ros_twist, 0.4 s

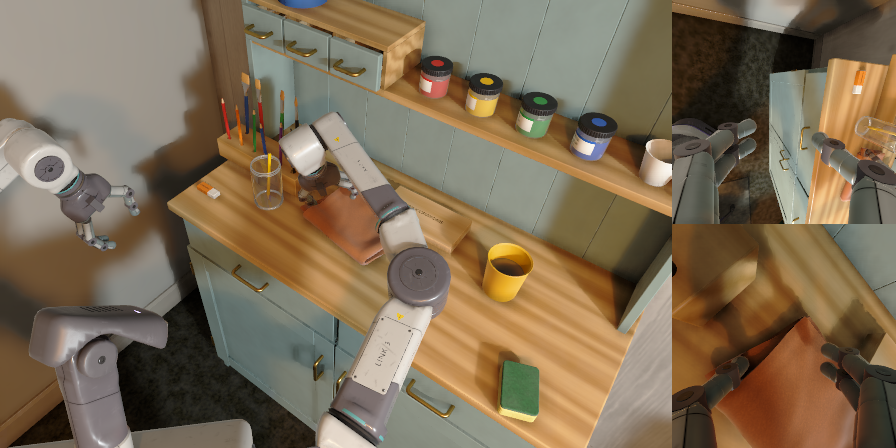R 841 -370 856, 32 -31 -90, -2 -95 32, 78, tips 0 -48 145, 12 48 146, -12 48 147. L 699 75 961, 24 -25 -94, 66 -67 34, 61, tips 0 39 145, 12 -38 147, -12 -39 147. Camera -78 -240 1727, 68 -11 -72, -14 -99 2

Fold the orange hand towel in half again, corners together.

right_twist: {linear: {x: -0.010, y: 0.017, z: -0.001}, angular: {x: 0.00, y: 0.00, z: 0.00}}
right_gripper: {position: 0.081}
right_thumb: {thumb_x: 0.000, thumb_y: -0.004, thumb_z: 0.000}
right_index: {index_x: 0.000, index_y: 0.000, index_z: 0.000}
right_middle: {middle_x: 0.000, middle_y: 0.000, middle_z: 0.000}
left_twist: {linear: {x: 0.000, y: 0.000, z: 0.000}, angular: {x: 0.00, y: 0.00, z: 0.00}}
left_gripper: {position: 0.060}
left_thumb: {thumb_x: 0.000, thumb_y: 0.000, thumb_z: 0.000}
left_index: {index_x: 0.000, index_y: 0.000, index_z: 0.000}
left_middle: {middle_x: 0.000, middle_y: 0.000, middle_z: 0.000}
